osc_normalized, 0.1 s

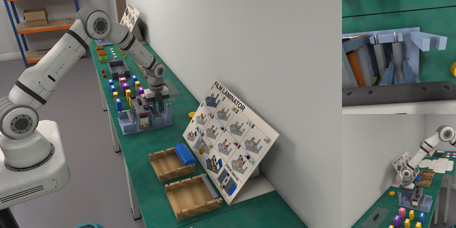R 626 197 51, 0 0 -100, 99 -10 0, 17. Base. Camera 205 -889 789, 35 76 -55, 90 -43 -3

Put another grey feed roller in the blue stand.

[0.000, 0.000, 0.000, 0.000, 0.000, 0.000, 0.42, 0.000, 0.000, 0.000]
